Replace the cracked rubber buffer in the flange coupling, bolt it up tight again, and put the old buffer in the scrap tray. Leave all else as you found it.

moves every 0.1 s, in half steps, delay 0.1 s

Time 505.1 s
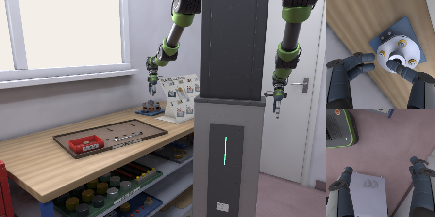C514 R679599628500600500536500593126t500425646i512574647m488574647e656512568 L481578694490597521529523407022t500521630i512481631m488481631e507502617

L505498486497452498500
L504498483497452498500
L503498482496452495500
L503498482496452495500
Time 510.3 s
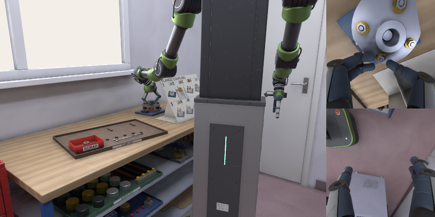C514 R679599628500600500536500593126t500425646i512574647m488574647e656512568 L481591671508600502594492533017t500518630i512483631m488484631e503524590

Lt500495500i500505500m500505500
Lt500495500i500505500m500505500
Lt500495500i500505500m500505500
Lt500495500i500505500m500505500
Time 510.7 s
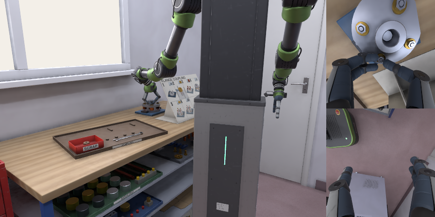C514 R679599628500600500536500593126t500425646i512574647m488574647e656512568 L481591671508600502594492533006t500512630i512488631m488490631e503524590

Lt500500499i500500499m500505500
Lt500501500i500500499m500505500
Lt500493496i500507496m500504497
Lt500486491i500512494m500508494
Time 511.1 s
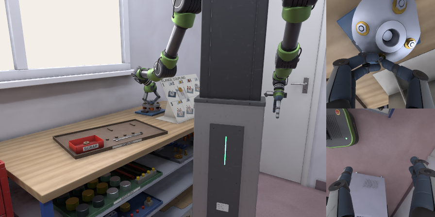C514 R679599628500600500536500593126t500425646i512574647m488574647e656512568 L481591671508600502594492533001t500510629i512488631m488495630e503524590

Lt500482486i500516490m500510491
Lt500483487i500517490m500508494
Lt500484488m500504497
L499498497500498500500t500488492i500514493m500501500
Lt500491495i500511495m500498502
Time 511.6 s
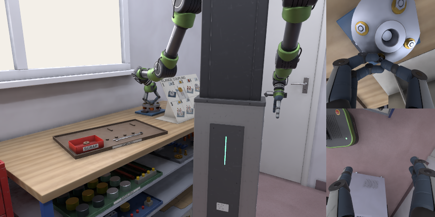C514 R679599628500600500536500593126t500425646i512574647m488574647e656512568 L481591671507600502594492533000t500509629i512488631m488500626e503524590

L499498497500502500500t500490494i500512494m500499501
L499498497500512500500t500488492i500513493m500501499
L499498497501524503500t500487491i500515492m500503498
L498498496501532503500t500485489i500516491m500504497
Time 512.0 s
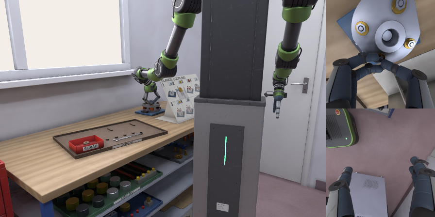C514 R679599628500600500536500593126t500425646i512574647m488574647e656512568 L481591671507600501595493531000t500509629i512488631m488499627e503524591

L498498496501536503500t500484488i500517490m500505497
L498498496501538503500t500483487i500518489m500505496
L498498496501538503500i500519489
L498498496501538503500m500505497
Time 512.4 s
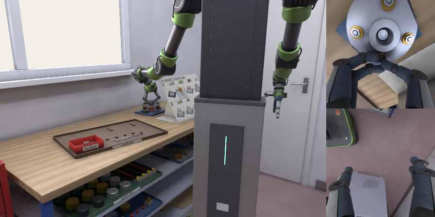C514 R679599628500600500536500593126t500425646i512574647m488574647e656512568 L481591671506600500599494511000t500509629i512488631m488501626e502521595

L497498498502538501500
L497498498502536501500
L497498498500534500500t500487491i500515492m500504498
L498498496499524502500t500495497i500505498m500501499
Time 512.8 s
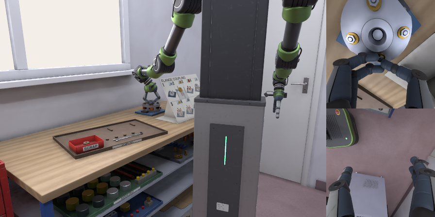C514 R679599628500600500536500593126t500425646i512574647m488574647e656512568 L480591671505600500599495489000t500509629i512488632m488501626e500518599

L498498496499514502500t500501500i500499500m500499500
Lt500502500i500498500m500497500
Lt500504500i500496500m500496500
Lt500504500i500495500m500495500
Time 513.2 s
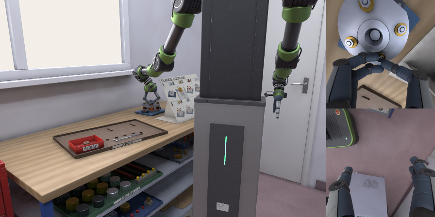C514 R679599628500600500536500593126t500425646i512574647m488574647e656512568 L480591671504600499598496481000t500511629i512487632m488499626e500517600

L501498498t500511500i500492499m500485502
Lt500508500i500496499m500485503
Lm500488503
Lt500501501
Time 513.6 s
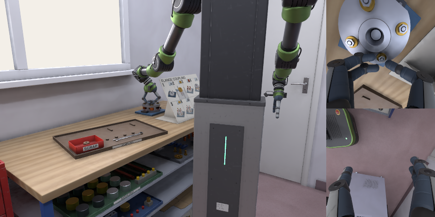C514 R679599628500600500536500593126t500425646i512574647m488574647e656512568 L480591671504600499598496481020t500520629i512480631m488486629e500517600

Lm500497502
Lm500498501
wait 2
L502488497
L502478497
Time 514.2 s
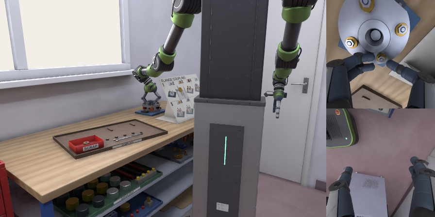C514 R679599628500600500536500593126t500425646i512574647m488574647e656512568 L480591671504600499598496481022t500520630i512481631m488481631e500517600

L500466497500494500500
L498460499500486500500
L493462503500476500500
L489468505500466500500
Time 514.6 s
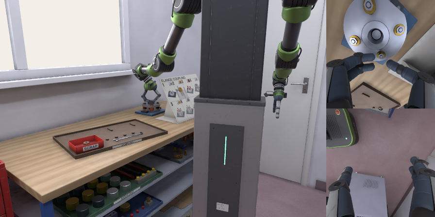C514 R679599628500600500536500593126t500425646i512574647m488574647e656512568 L480586671504600499599496485022t500520630i512481631m488481631e501518598

L488476506500460500500
L487480508500456500500
L487484508500456500500
L487486508500454500500
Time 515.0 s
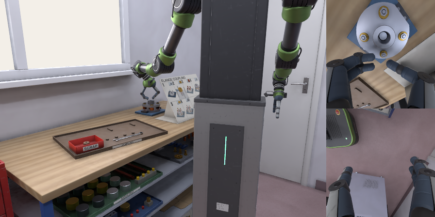C514 R679599628500600500536500593126t500425646i512574647m488574647e656512568 L477582673504600500600496508022t500520630i512481631m488481631e500520596

L486488510502454501500
L486488510502454501500
L484490509502456501500
L484492509500456500500
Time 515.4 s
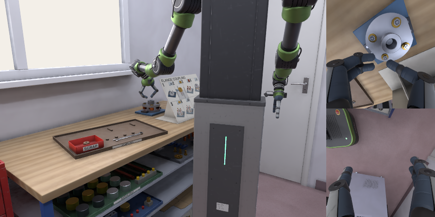C514 R679599628500600500536500593126t500425646i512574647m488574647e656512568 L475580675503600501594497535022t500520630i512481631m488481631e501521593

L486494510500456503500
L485496511500454503500
L486496512500454503500
L486498512499454502500
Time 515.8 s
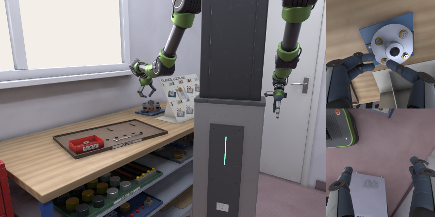C514 R679599628500600500536500593126t500425646i512574647m488574647e656512568 L472580677502600501581497558022t500520630i512481631m488481631e501523592

L485498511499456502500
L485500511499456502500
L485500511500454503500
L485500511500454503500
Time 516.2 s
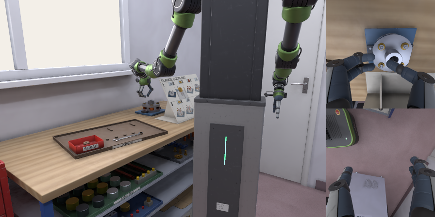C514 R679599628500600500536500593126t500425646i512574647m488574647e656512568 L469580680502600501563499577022t500520630i512481631m488481631e502523591

L486498512499456502500
L488498511499460502500
L490498508499468502500
L492498504500478500500
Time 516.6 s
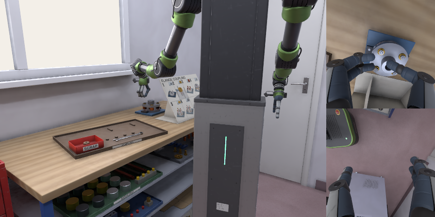C514 R679599628500600500536500593126t500425646i512574647m488574647e656512568 L466580682501600500540500592022t500520630i512481631m488481631e503524591

L497498500500488500500
hold
hold
hold
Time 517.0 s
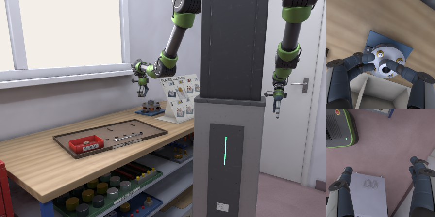C514 R679599628500600500536500593126t500425646i512574647m488574647e656512568 L466580683501600500535500594022t500520630i512481631m488481631e503524591

hold
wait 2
L500506497
L501514496
L501528496
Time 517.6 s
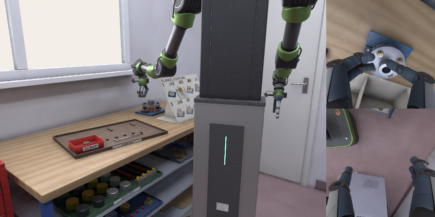C514 R679599628500600500536500593126t500425646i512574647m488574647e656512568 L466582683501600500535500594022t500520630i512481631m488481631e503524591

L501536496502500501500
L501540496
L501538496
L501530496
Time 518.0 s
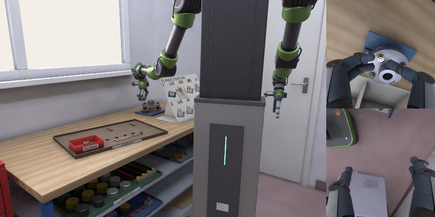C514 R679599628500600500536500593126t500425646i512574647m488574647e656512568 L466589682500600500535500594022t500520630i512481631m488481631e503524591

L501520498
hold
hold
hold
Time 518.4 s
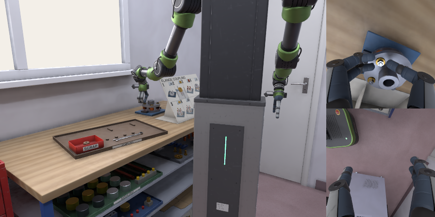C514 R679599628500600500536500593126t500425646i512574647m488574647e656512568 L466591683500600500535500594022t500520630i512481631m488481631e503523591

Lt500495500i500505500m500504500
Lm500505500
Lt500495500i500505500m500505500
Lt500495500i500505500m500505500
Lt500495500i500505500m500505500
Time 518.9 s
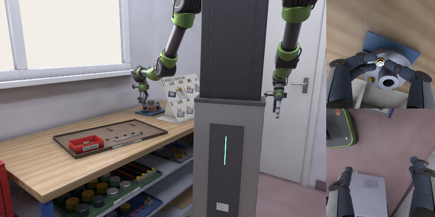C514 R679599628500600500536500593126t500425646i512574647m488574647e656512568 L466591683500600500535500594012t500515630i512485631m488486631e503523591

Lt500495500i500505500m500505500
Lt500495500i500505500m500505500
Lt500500499i500505500m500500499
Li500505499m500500499
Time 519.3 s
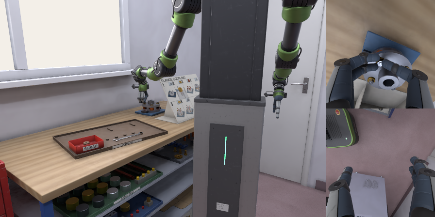C514 R679599628500600500536500593126t500425646i512574647m488574647e656512568 L466591683500600500535500594003t500510630i512491631m488489632e503523591

Lt500496497i500502498m500504497
Lt500494498i500501498m500505498
Lt500495498
hold
Lt500495497m500506497
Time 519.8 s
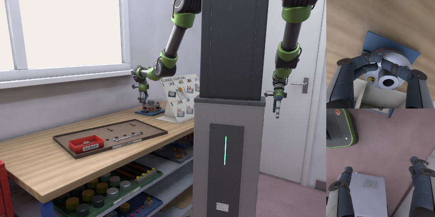C514 R679599628500600500536500593126t500425646i512574647m488574647e656512568 L466591683500600500535500594001t500509629i512495629m488488631e503523591

L501498496500502500500i500501500
L501498496500512500500t500494497m500507497
L501498498500522500500
L501498498500530500500t500493496i500502499m500508496
L501498498500534500500
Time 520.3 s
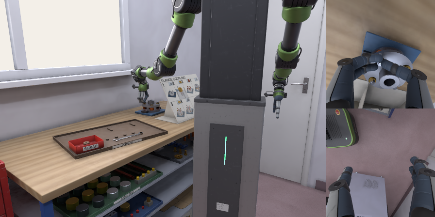C514 R679599628500600500536500593126t500425646i512574647m488574647e656512568 L466591683500600500544500590000t500509629i512496629m488488631e501522593

L502498497500536500500t500492495m500509495
L502498497500536500500
L502498497500536500500t500491494i500502499m500510495
L502498497500536500500
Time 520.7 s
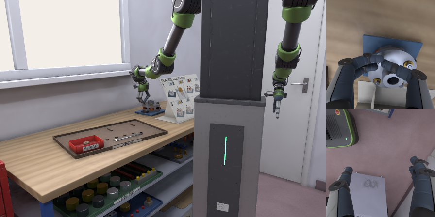C514 R679599628500600500536500593126t500425646i512574647m488574647e656512568 L466591683500600500562500579000t500509629i512497628m488488631e499519596

L501498496500536500500t500490493i500502498m500511494
L501498496500534500500t500492495i500501499m500509496
L501498496500524500500t500497499m500503499
Lt500501500i500499501m500499500
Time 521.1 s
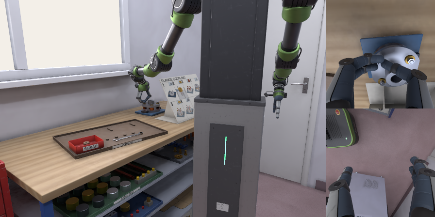C514 R679599628500600500536500593126t500425646i512574647m488574647e656512568 L466591683500600500576500565000t500509629i512498627m488488632e497516599

Lt500502500i500497501m500498500
Lt500504500i500495501m500496500
Lt500505500i500494500m500495500
Lt500510500i500487501m500492499
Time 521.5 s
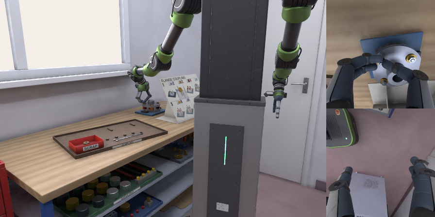C514 R679599628500600500536500593126t500425646i512574647m488574647e656512568 L466591683500600500577500564008t500514629i512493628m488484631e496516599

Lt500511500i500488502m500496499
Lt500506500
hold
Li500498501
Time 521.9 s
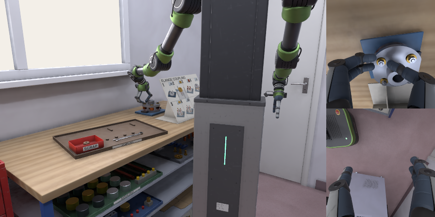C514 R679599628500600500536500593126t500425646i512574647m488574647e656512568 L466591683500600500577500564022t500521629i512482630m488481631e496516599

Lt500500501
hold
Lt500499501
Li500499500
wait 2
L502488497
L502478497500502500500
L504464498500508500500
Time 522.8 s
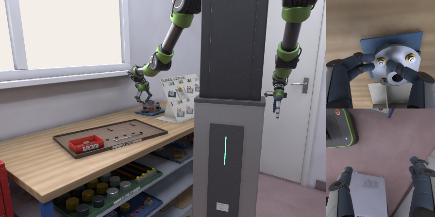C514 R679599628500600500536500593126t500425646i512574647m488574647e656512568 L466590683500600500577500564022t500520630i512481630m488481631e497516599

L506458499500514500500
L509460501499526502500
L512468504499534502500
L517476504499542502500
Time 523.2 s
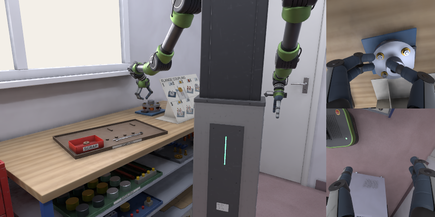C514 R679599627500600500536500593126t500425646i512574647m488574647e656512568 L467584684499600500584501554022t500520630i512481630m488481631e497515600

L518484503497544501500
L519486504498546503500
L522490500498546503500
L524492500498546503500
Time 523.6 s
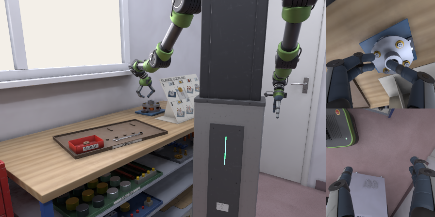C514 R679599628500600500536500593126t500425646i512574647m488574647e656512568 L470582685497600499595503530022t500520630i512481630m488481631e496511605

L526494498498546503500
L526496498499546504500
L528498498499546504500
L528500498499546504500
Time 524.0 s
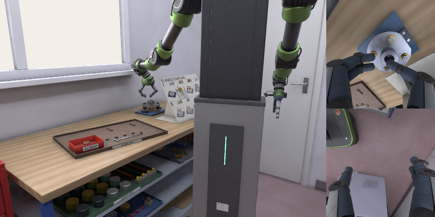C514 R679599628500600500536500593126t500425646i512574647m488574647e656512568 L474582685495600499600505503022t500520630i512481630m488481631e498508608

L527500499498546506500
L529502501499546504500
L529502501501546506500
L527502499501546506500
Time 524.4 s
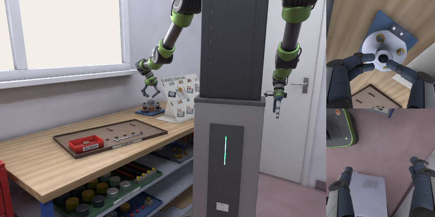C514 R679599628500600500536500593126t500425646i512574647m488574647e656512568 L479583686491600501596509473022t500520630i512481630m488481631e500506611

L526502498501546506500
L524502500499546504500
L524502500501546506500
L523502502502546504500
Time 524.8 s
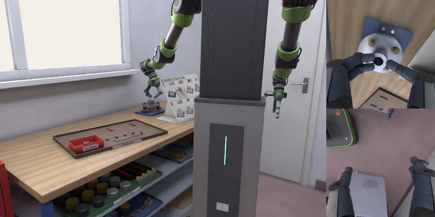C514 R679599628500600500536500593126t500425646i512574647m488574647e656512568 L482583686489599504586511451022t500520630i512481630m488481631e503505614

L523502499502546504500
L522502496502546504500
L523502494502546504500
L523504494504546505500
